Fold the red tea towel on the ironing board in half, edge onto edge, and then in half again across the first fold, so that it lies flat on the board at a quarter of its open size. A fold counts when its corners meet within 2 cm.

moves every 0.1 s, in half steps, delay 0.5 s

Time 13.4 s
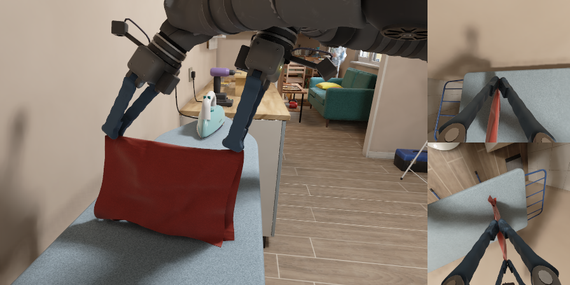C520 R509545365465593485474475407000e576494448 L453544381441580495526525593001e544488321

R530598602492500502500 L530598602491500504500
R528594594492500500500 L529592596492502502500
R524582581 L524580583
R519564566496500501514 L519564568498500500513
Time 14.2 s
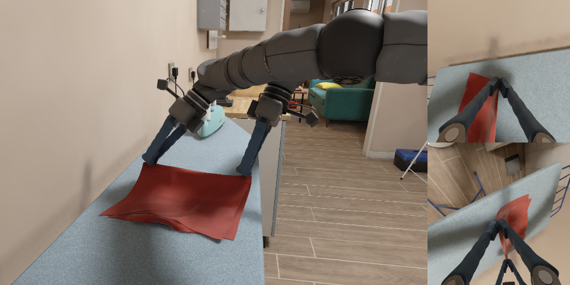C520 R518574400461587470476459412000e591519488 L462574415437576482524541588001e551505362

R506492519504500499500 L506492519504500499500
R507488525510500498500 L507488525510500498500
R508484531517500495500e492468500 L508484531517500495500
R509480535523502492500e485460495 L508480531525500493500
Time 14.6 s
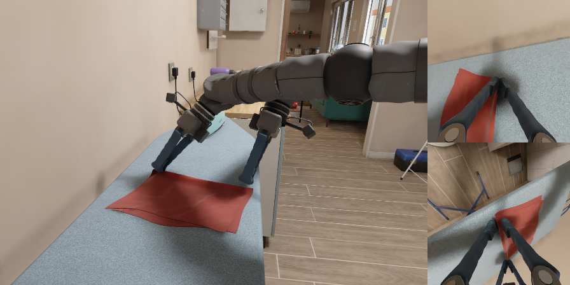C520 R521583409461587469476458413024e597525495 L465582424437575481524543587005e560515376

R503472526514508489500e484464493 L504476509534496485500
R499468515502516487500 L500472480543488480500
R493466505489524486500 L495470450548482475500
R490468502484528483500 L494470426549476470500
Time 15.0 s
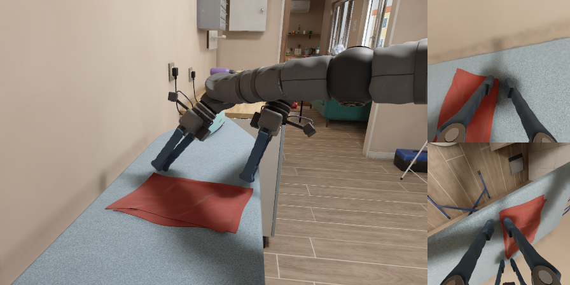C520 R522582411461587469476458412025e599523497 L465582427437575481524542588025e562516378

R488472500482532481500 L490472394549472468500
R484476501480536479500 L484472363549468466500
R482480501480540479500 L483476334546462465500e466500311
R478482502480542479500 L485480324542458462500
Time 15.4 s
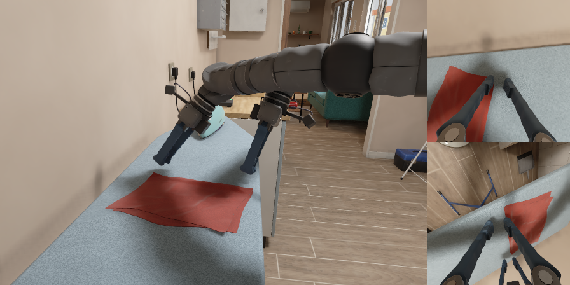C520 R523579416464591478473468409025e597518497 L467579430441580492525528593025e555510369

R472488501479546477500 L495488346537454460500
R468494502479548476500 L506492381533450459500
R461500499479552474500 L521498419531446458500
R455504496478554472503 L529502439526440456503
